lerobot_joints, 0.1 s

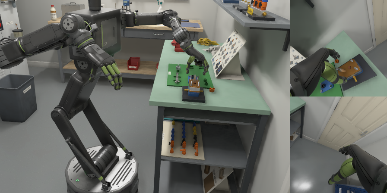R joints 112 106 -86 123 -93 79 -163, 342 -452 1136, 1 -1 -100, 100 0 1, 96, tips 15 -12 123, 21 106 124, 4 106 125, -13 107 122, -28 104 102. L joints 92 37 -99 102 53 -78 86, 554 151 1006, 0 1 -100, -97 -25 0, 75, tips 15 -2 125, 24 -91 126, 6 -92 125, -10 -40 66, -21 -39 60. Torso joints 476. Base. Camera 785 -1161 1489, -34 83 -44, 92 39 2
{"right_j1.pos": 112.2, "right_j2.pos": 106.1, "right_j3.pos": -86.2, "right_j4.pos": 123.2, "right_j5.pos": -92.9, "right_j6.pos": 78.7, "right_j7.pos": -162.9, "right_grip.pos": 100, "right_thumb_x.pos": 15.0, "right_thumb_y.pos": -12.0, "right_thumb_z.pos": 123.1, "right_index_x.pos": 21.1, "right_index_y.pos": 105.7, "right_index_z.pos": 124.2, "right_middle_x.pos": 4.0, "right_middle_y.pos": 106.3, "right_middle_z.pos": 125.3, "right_ring_x.pos": -12.5, "right_ring_y.pos": 106.7, "right_ring_z.pos": 121.6, "right_little_x.pos": -28.1, "right_little_y.pos": 104.4, "right_little_z.pos": 102.2, "left_j1.pos": 92.1, "left_j2.pos": 36.8, "left_j3.pos": -98.7, "left_j4.pos": 101.9, "left_j5.pos": 52.5, "left_j6.pos": -78.3, "left_j7.pos": 86.1, "left_grip.pos": 78, "left_thumb_x.pos": 15.1, "left_thumb_y.pos": -1.7, "left_thumb_z.pos": 124.6, "left_index_x.pos": 23.7, "left_index_y.pos": -91.3, "left_index_z.pos": 125.5, "left_middle_x.pos": 6.2, "left_middle_y.pos": -91.6, "left_middle_z.pos": 125.4, "left_ring_x.pos": -9.7, "left_ring_y.pos": -40.1, "left_ring_z.pos": 65.9, "left_little_x.pos": -21.4, "left_little_y.pos": -39.0, "left_little_z.pos": 59.5, "t1.pos": 475.6, "forward.pos": 0.0, "left.pos": 0.0, "turn_left.pos": 0.0}

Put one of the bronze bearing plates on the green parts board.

{"right_j1.pos": 112.2, "right_j2.pos": 106.1, "right_j3.pos": -86.2, "right_j4.pos": 123.2, "right_j5.pos": -92.9, "right_j6.pos": 78.7, "right_j7.pos": -162.9, "right_grip.pos": 100, "right_thumb_x.pos": 14.9, "right_thumb_y.pos": -12.0, "right_thumb_z.pos": 123.1, "right_index_x.pos": 21.1, "right_index_y.pos": 105.6, "right_index_z.pos": 124.3, "right_middle_x.pos": 3.9, "right_middle_y.pos": 106.3, "right_middle_z.pos": 125.3, "right_ring_x.pos": -12.6, "right_ring_y.pos": 106.7, "right_ring_z.pos": 121.6, "right_little_x.pos": -28.2, "right_little_y.pos": 104.3, "right_little_z.pos": 102.2, "left_j1.pos": 91.5, "left_j2.pos": 37.0, "left_j3.pos": -98.8, "left_j4.pos": 101.9, "left_j5.pos": 51.7, "left_j6.pos": -77.8, "left_j7.pos": 86.4, "left_grip.pos": 78, "left_thumb_x.pos": 15.2, "left_thumb_y.pos": -0.9, "left_thumb_z.pos": 124.6, "left_index_x.pos": 23.7, "left_index_y.pos": -91.7, "left_index_z.pos": 125.6, "left_middle_x.pos": 6.2, "left_middle_y.pos": -92.1, "left_middle_z.pos": 125.4, "left_ring_x.pos": -9.8, "left_ring_y.pos": -39.9, "left_ring_z.pos": 65.5, "left_little_x.pos": -21.3, "left_little_y.pos": -39.0, "left_little_z.pos": 59.0, "t1.pos": 475.7, "forward.pos": -0.1, "left.pos": 0.0, "turn_left.pos": 0.0}
